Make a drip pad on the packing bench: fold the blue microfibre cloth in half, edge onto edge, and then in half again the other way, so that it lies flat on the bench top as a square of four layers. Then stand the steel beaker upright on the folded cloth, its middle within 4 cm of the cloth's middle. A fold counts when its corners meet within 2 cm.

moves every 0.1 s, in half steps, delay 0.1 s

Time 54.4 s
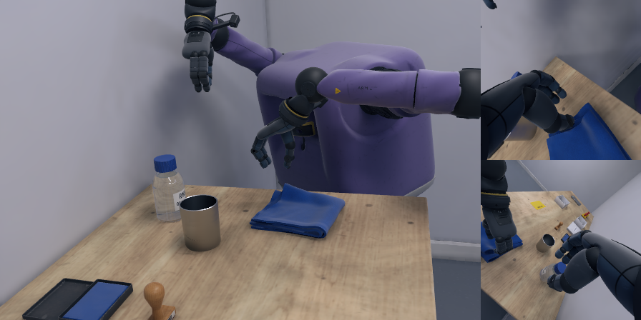C519 R476545523500600500482500402034t517516605i526565606m507565606e478525617 L512587506500600499590500456034t517484605i526435606m507435606e601549470

L501498503500500500500
L500498504499500497500
L501504507495498487500
L502510510490496475500
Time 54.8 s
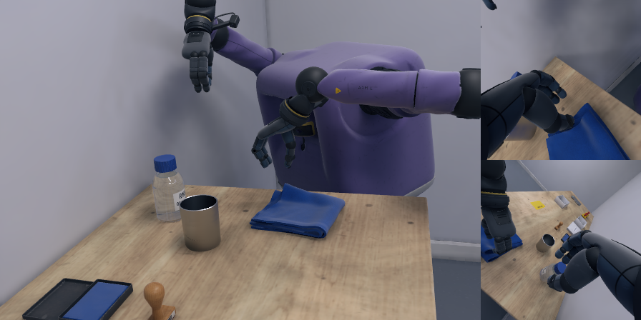C519 R476545523500600501482500402034t517516605i526565606m507565606e478525617 L512588506501600499590499456034t517484605i526435606m507435606e601549470

L502514510486496469500
L501516512485496466500
L501516512486494465500e432466508
L502516510486494465500
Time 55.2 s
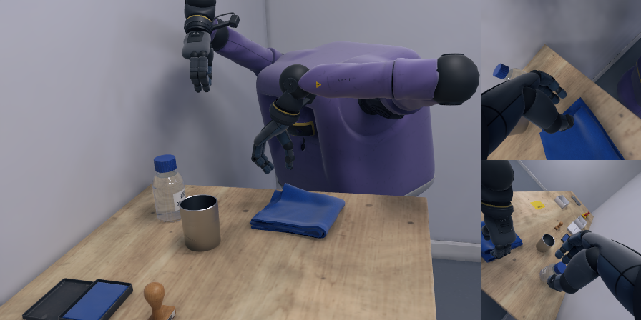C519 R476545523500600500482500402034t517516605i526565606m507565606e478525617 L513591507522597491588476459034t517484605i526435606m507435606e590541471

L502516510485496466500
L504518511485496466500
L504530511486496469500
L502542510488496474500
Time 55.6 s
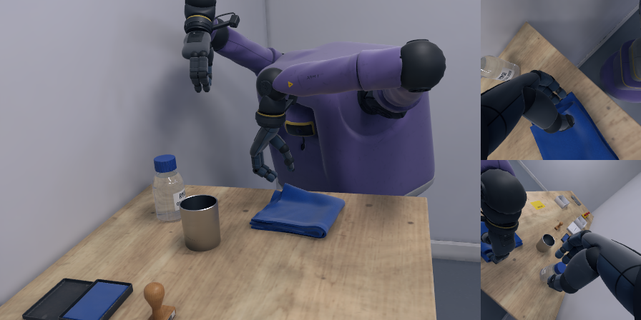C519 R476545523500600500482500402034t517516605i526565606m507565606e478525617 L514596509549585481579447468034t517484605i526435606m507435606e573534475

L501546507492498485500
L503542504
L503526504500500500500
hold
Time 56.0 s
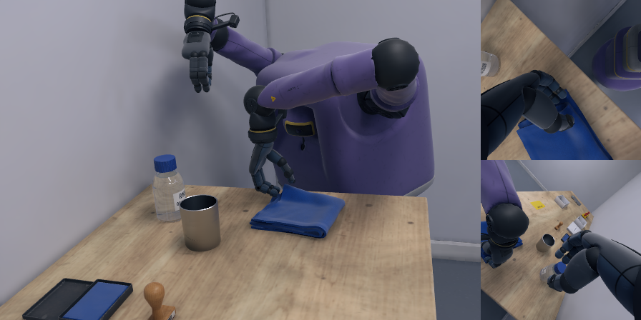C519 R476545523500600501482500402034t517516605i526565606m507565606e478525617 L514605510557579478573438471034t517484605i526435606m507435606e567535476

hold
hold
L501500503503496508500t500495500i500504500m500504500
L502504501504492515500
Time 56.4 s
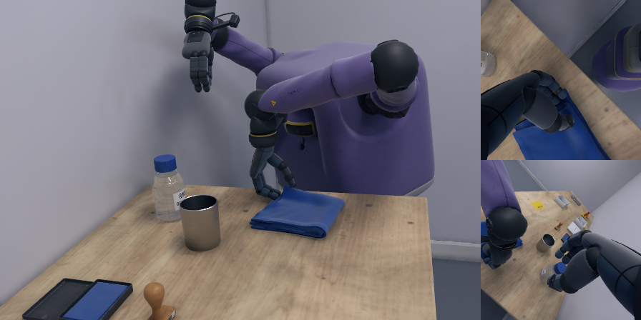C519 R476545523500600500482500402034t517516605i526565606m507565606e478525617 L514606510556580479575440472031t517483605i526437606m507437606e568535476

L502506501507488523500i500504500m500504500
L501506503509484528500t500496500i500504500m500504500
L502504505507482532500t500496500i500504501m500504501e553530481
L503504504507482532500t500499500i500500501m500500501
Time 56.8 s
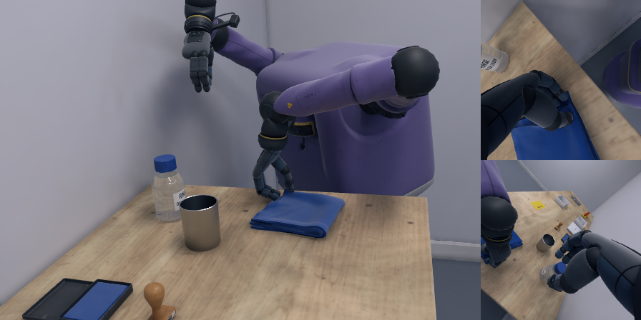C519 R476545523500600500482500402034t517516605i526565606m507565606e478525617 L514608510541591489588458478019t517478606i526443606m507443606e578539472

L505502504506482529500t500489497i500506498m500503499
L505502504505486527500t502478493i500513495m500507498
L503500504502492519500t502475491i500516493m500508497
L504498502500496509500t502485495i500511496m500505499
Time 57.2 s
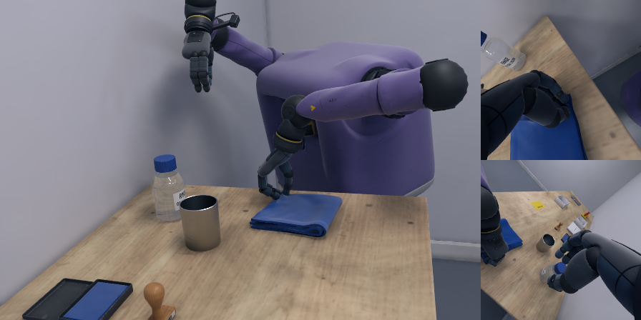C519 R476545523500600500482500402034t517516605i526565606m507565606e478525617 L514609510523597496596476486000t518464602i526451604m507451604e588545470

L501498503t501495498i500506498m500501500
Lt500498500i500504499m500500501
Lt500501501i500502500
Lt500502501i500501500m500499501
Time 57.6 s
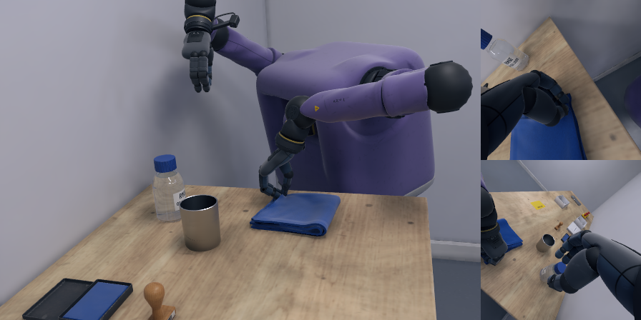C519 R476545523500600500482500402034t517516605i526565606m507565606e478525617 L514609510522597496596477486000t517465603i526450605m507450605e589545470

L501494503t500503501i500500501
L501474503t499512504i500491503m500489503
L497450501501502503500t499529504i500472504m500475504
L494434493501504507500t500540500i500467502m500464501
L492430483503504512500i500469498m500472499
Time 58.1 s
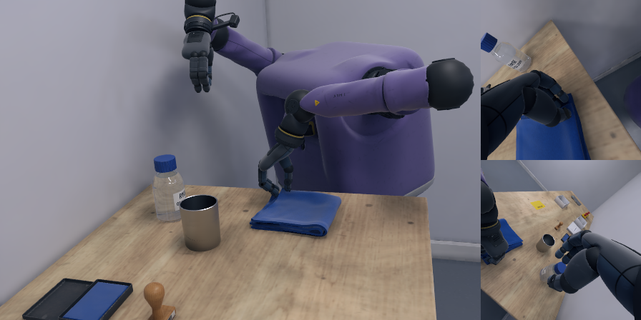C519 R476545523500600501482500402034t517516605i526565606m507565606e478525617 L513602510521598497597479485036t516484608i526433609m507433609e591543471

L489436473505506518500t500520496m500481497
L487444463505510522500t500509498m500491498
L488454464504510524500
L491464472504508520500
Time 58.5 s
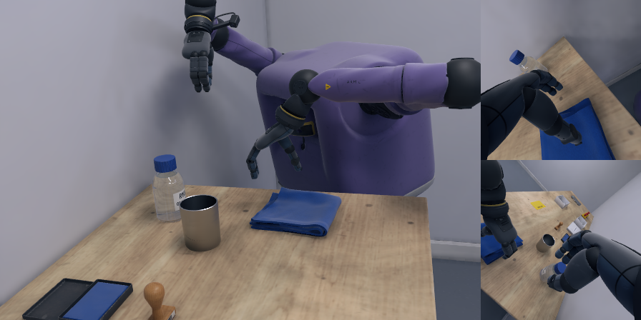C519 R476545523500600500482500402034t517516605i526565606m507565606e478525617 L510589503507600499598493479082t517511604i526409606m507409606e600546470

L494476484501504512500
hold
hold
hold
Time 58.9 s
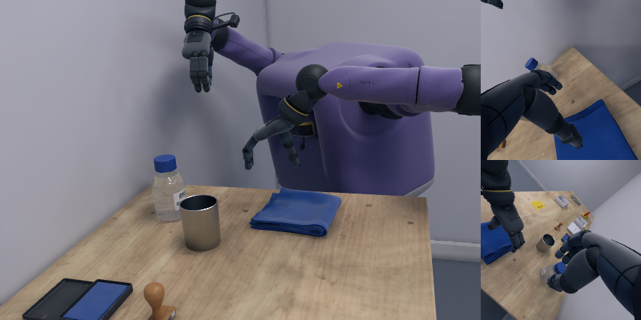C519 R476545523500600500482500402034t517516605i526565606m507565606e478525617 L509586500500600500597500477082t517511604i526408606m507408606e602548471

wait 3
L502498505
hold
hold
L501498503
hold
L518500500500504500500
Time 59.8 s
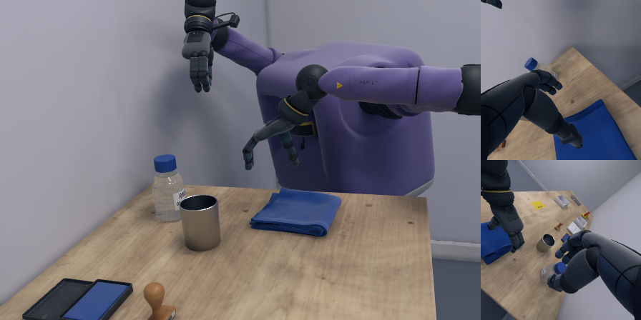C519 R476545523500600500482500402034t517516605i526565606m507565606e478525617 L509586500500600500597500477082t517511604i526408606m507408606e602548471

L550504492500508500500
L579506486500510500500
L592508483500512500500
L594508484500514500500
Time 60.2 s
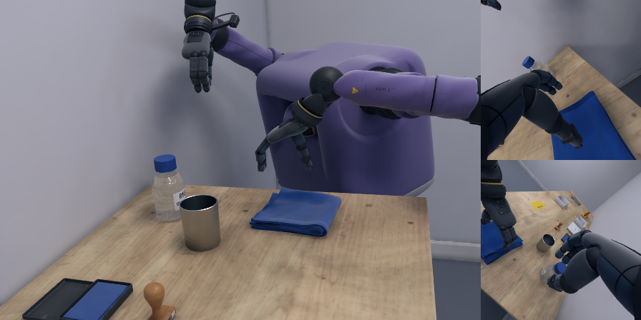C519 R476545523500600500482500402034t517516605i526565606m507565606e478525617 L518587498500600500596500472082t517511604i526408606m507408606e611555471

L594510484500514500500
L594510484500512500500e563582540
L596508483501512498500
L592518483499514497500
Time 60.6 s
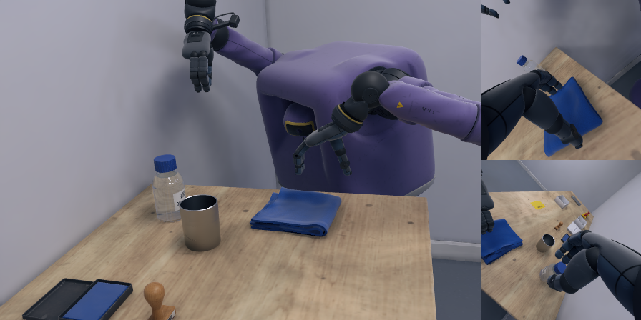C519 R476545523500600500482500402034t517516605i526565606m507565606e478526617 L538590494499600500593501464082t517511604i526408606m507408606e627575479

L579534486498512499500
L556550493501508498500
L525554498501504498500
L503544504
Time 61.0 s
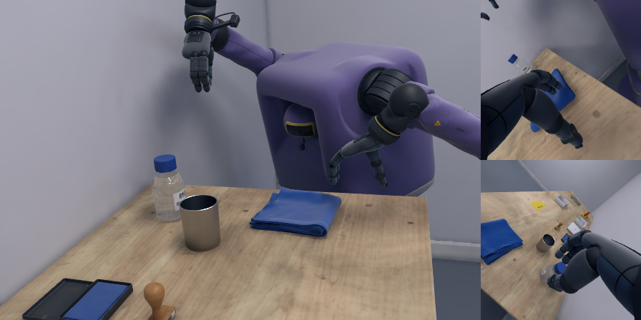C519 R476545523500600500482500402034t517516605i526565606m507565606e478526617 L555599490500600501590501456082t517511604i526408606m507408606e638591492

L489524508
L486512511
L483508512
L483506512
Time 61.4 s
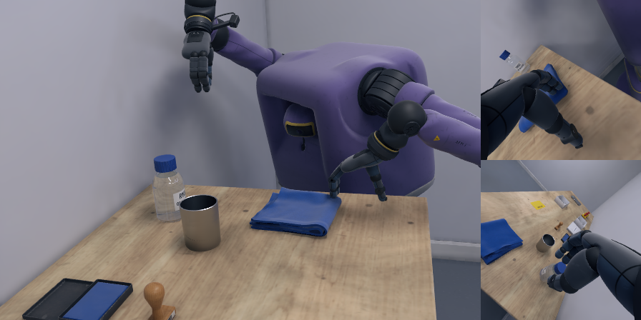C519 R476545523500600500482500402034t517516605i526565606m507565606e478526617 L553605491500600500590500456082t517511604i526408606m507408606e637591491

L484506510
L488506507
L493508506
hold
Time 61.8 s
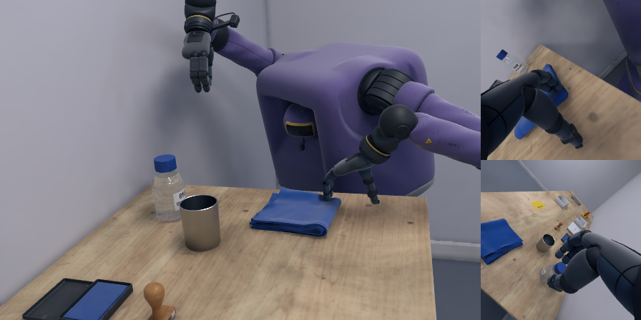C519 R476545523500600500482500402034t517516605i526565606m507565606e478526617 L550607493500600500590500456082t517511604i526408606m507408606e636590490

L500500504
hold
hold
hold
L501466503
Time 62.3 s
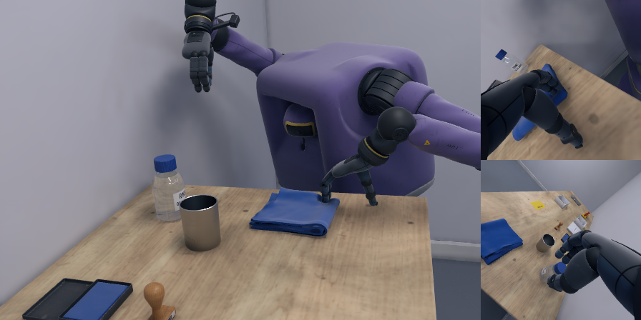C519 R476545523500600500482500402034t517516605i526565606m507565606e478526617 L550608493500600500590500456082t517511604i526408606m507408606e636590490

L499430502i500499500
L488410497e469452459
L473408492e459432450
L449420487498498499500e450416446
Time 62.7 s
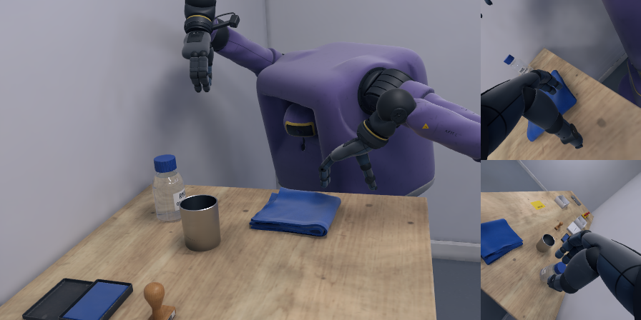C519 R476545523500600500482500402034t517516605i526565606m507565606e478526617 L549596493500600500590500456082t517511604i526408606m507408606e633586485

L428438480498496499500
L414452475500494500500
L411462474499494502500
L411466474499494502500
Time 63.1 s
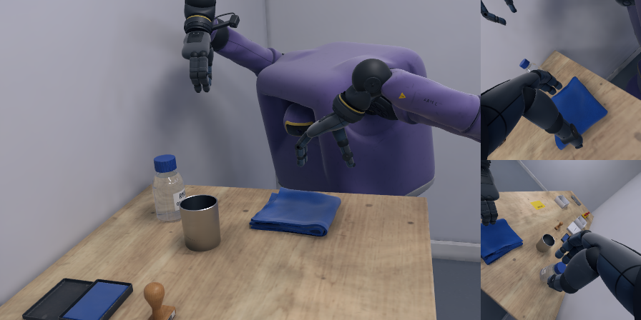C519 R476545523500600500482500402034t517516605i526565606m507565606e478526617 L532581487501600500591499458082t517511604i526408606m507408606e617562473

L409468473
L407476472499496502500
L405484471497494501500e413440492
L405494471497494501500
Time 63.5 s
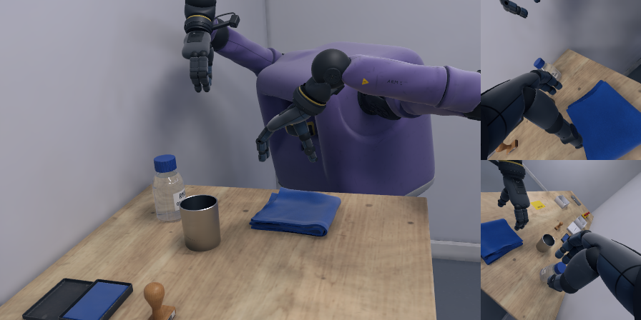C519 R476545523500600500482500402034t517516605i526565606m507565606e478525617 L511576481500600500592500461082t517511604i526408606m507408606e601546471

L404504473499494502500
L405510471499494502500
L407516472
L407516472499496502500
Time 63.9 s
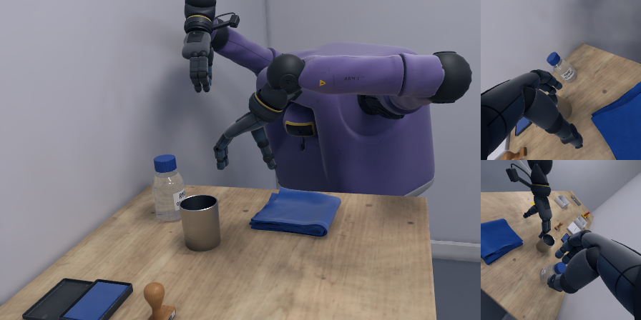C519 R476545523500600500482500402034t517516605i526565606m507565606e478525617 L490577475500600500594500465082t517511604i526408606m507408606e581539472

L411514474499494502500
L424512478
L443508484497496501500
L470502493
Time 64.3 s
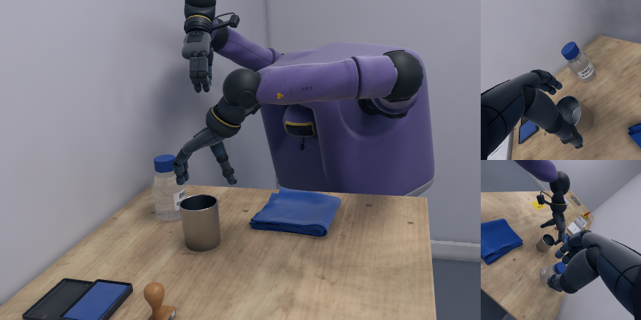C519 R476545523500600500482500402034t517516605i526565606m507565606e478525617 L474581470500600501595500467082t517511604i526408606m507408606e567539475

L491498500
hold
hold
L503518504
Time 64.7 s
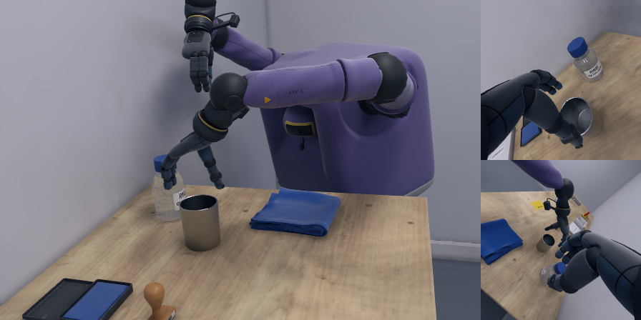C519 R476545523500600500482500402034t517516605i526565606m507565606e478525617 L469581468500600500595500469082t517511604i526408606m507408606e562540476

L503538504
L503550504
L503550504
L503542504
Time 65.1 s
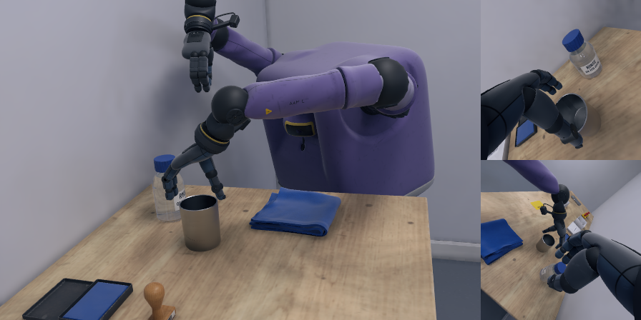C519 R476545523500600500482500402034t517516605i526565606m507565606e478525617 L469590469500600500595500469082t517511604i526408606m507408606e563544475

L503530504
L500514504
hold
L501498503
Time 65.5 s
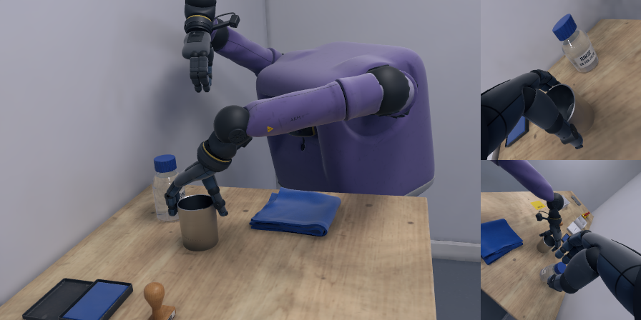C519 R476545523500600500482500402034t517516605i526565606m507565606e478525617 L470596468500600500595500469082t517511604i526408606m507408606e563545474

hold
Li500506500m500506500
Li500512500m500512500
Li500512500m500512500
Lt500496501i500499500m500498500
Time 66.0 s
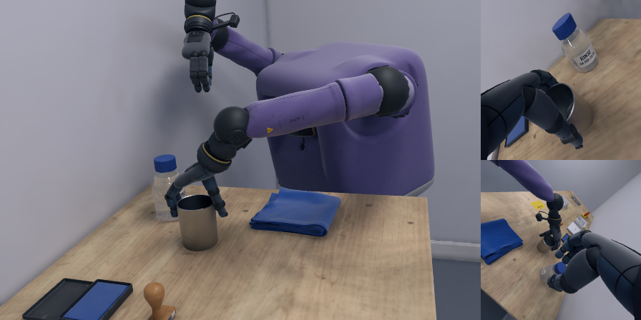C519 R476545523500600500482500402034t517516605i526565606m507565606e478525617 L469596468500600500595500469080t517512604i526417606m507417606e562546474

Lt500487503i500501501m500497500
Lt500480504i500508501m500501501
Lt500481503i500513501m500506501
Lt500482502i500517500m500511500
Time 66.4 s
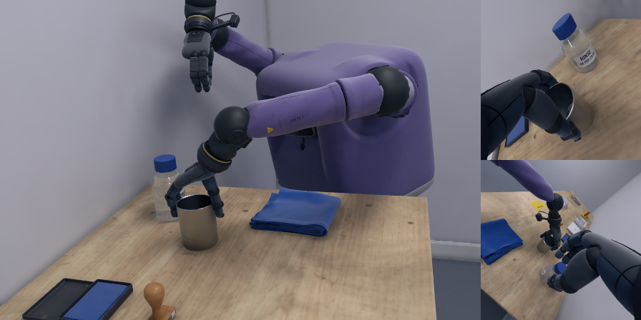C519 R476545523500600500482500402034t517516605i526565606m507565606e478525617 L470596468500600500595500469072t517502606i526414607m507414607e563545474

L502492505i500519499m500513500
L502468505t499484502
L506438505
L528424515
L554428525
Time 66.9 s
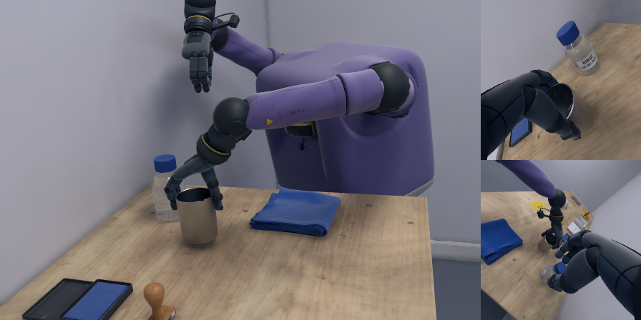C519 R476545523500600501482500402034t517516605i526565606m507565606e478525617 L470588469500600500595500469072t517503606i526416607m507416607e566541474

L577452534
L589478542
L592492543503500499500
L593494546
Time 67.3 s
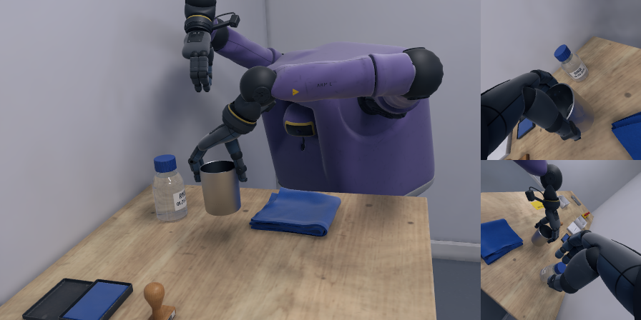C519 R476545523500600500482500402034t517516605i526565606m507565606e478525617 L487580476500600499595500469072t517503606i526416607m507416607e585539472

L593494546e583534492
L594496544
L594500544
L588508543
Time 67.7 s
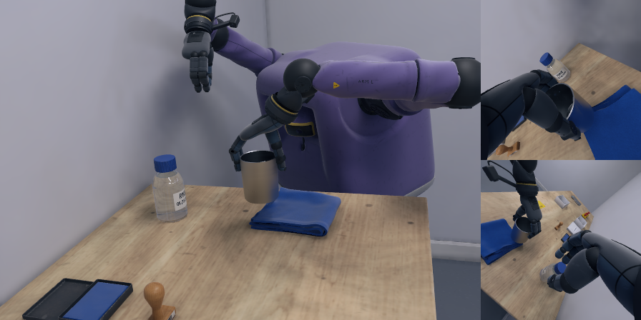C519 R476545523500600500482500402034t517516605i526565606m507565606e478525617 L507580485499600500595500469072t517503606i526416607m507416607e604548471

L568530534
L544548523501502498500
L523546513
L508536506t498483502i500517500
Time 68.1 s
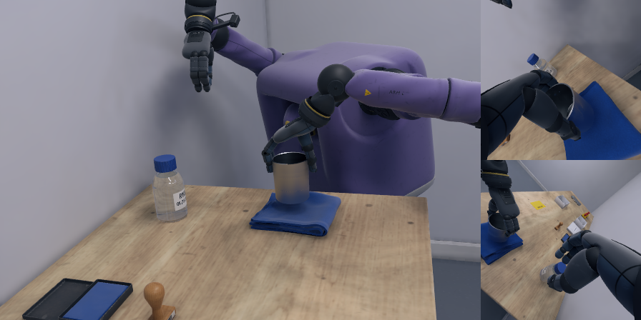C519 R476545523500600500482500402034t517516605i526565606m507565606e478526617 L520586490500600500595500469072t517503606i526416607m507416607e612557472

L503518504
hold
hold
Lt499488501i500513500m500508500
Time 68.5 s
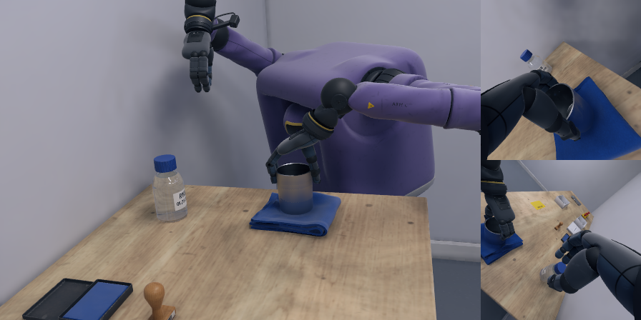C519 R476545523500600500482500402034t517516605i526565606m507565606e478526617 L521592491500600500595500468072t517503606i526416607m507416607e614559472

Lt500496501i500504500m500503500
L501498503t500501500i500499500m500499500
Lt500503499i500497500m500497500
Lt500503499i500495500m500495500
Lt500505499i500495500m500494500
hold
Lm500498500
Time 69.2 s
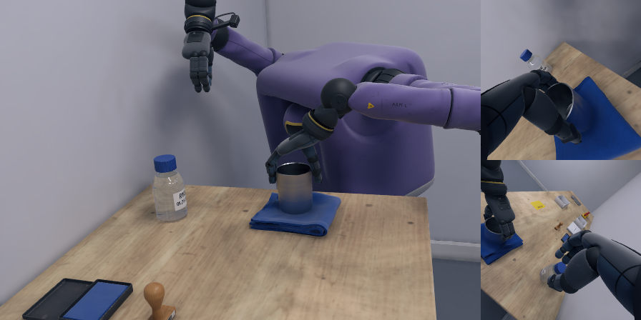C519 R476545523500600500482500402034t517516605i526565606m507565606e478526617 L521592491500600500595500468082t517509605i526409607m507409607e614559472

hold
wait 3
L501492503
L501468503
L503442504
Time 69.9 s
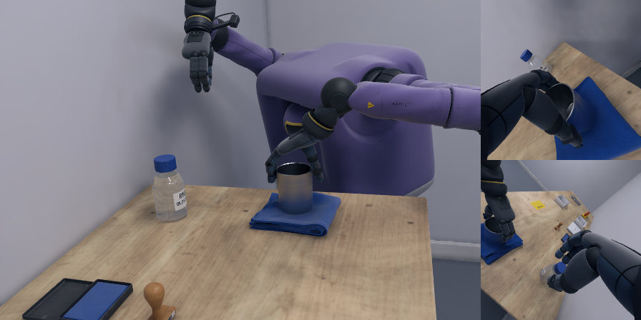C519 R476545523500600501482500402034t517516605i526565606m507565606e478526617 L521589490500600500595500468082t517511604i526408607m507408607e613559472

L509426509
L521420516
L536426526
L551440533
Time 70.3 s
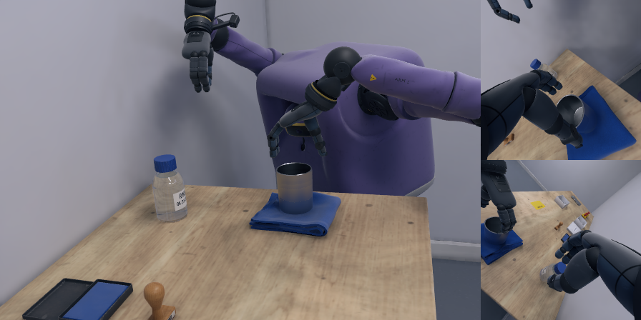C519 R476545523500600500482500402034t517516605i526565606m507565606e478526617 L524575492500600500595500468082t517511604i526408607m507408607e613556472

L551454533
L540466528
L523480517500500500500
hold
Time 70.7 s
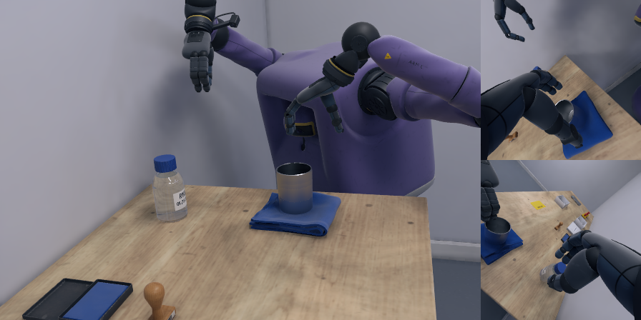C519 R476545523500600500482500402034t517516605i526565606m507565606e478526617 L533567498500600500595500469082t517511604i526408607m507408607e617558473

hold
hold
hold
hold
